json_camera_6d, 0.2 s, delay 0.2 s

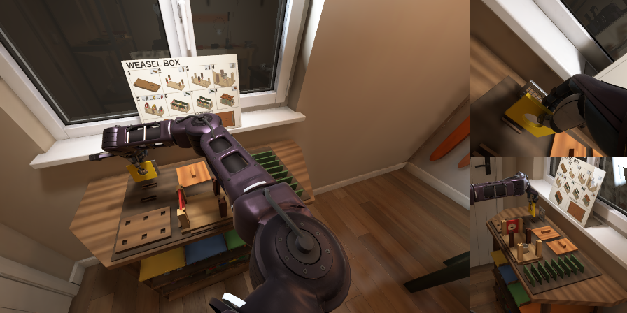R -373 32 634, 0 76 65, -34 -61 71, 3, tips 13 31 104, 20 46 106, 6 46 105, -8 34 50, -18 33 45. Base. Head -59 41. Camera 591, 0 -76 -65
{"arm": {"position": [-0.373, 0.032, 0.634], "rotation": [-0.939, 0.225, -0.259, -0.343, -0.615, 0.710], "gripper": 0.003, "thumb": [0.013, 0.031, 0.104], "index": [0.020, 0.046, 0.106], "middle": [0.006, 0.046, 0.105], "ring": [-0.008, 0.034, 0.050], "little": [-0.018, 0.033, 0.045]}, "base": [0.000, 0.000, 0.000], "head": [-1.028, 0.711]}

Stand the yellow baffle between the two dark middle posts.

{"arm": {"position": [-0.297, 0.005, 0.581], "rotation": [-0.801, 0.391, -0.453, -0.599, -0.528, 0.602], "gripper": 0.000, "thumb": [0.014, 0.039, 0.102], "index": [0.019, 0.041, 0.103], "middle": [0.005, 0.041, 0.103], "ring": [-0.008, 0.034, 0.049], "little": [-0.018, 0.034, 0.044]}, "base": [0.000, 0.000, 0.000], "head": [-1.027, 0.712]}
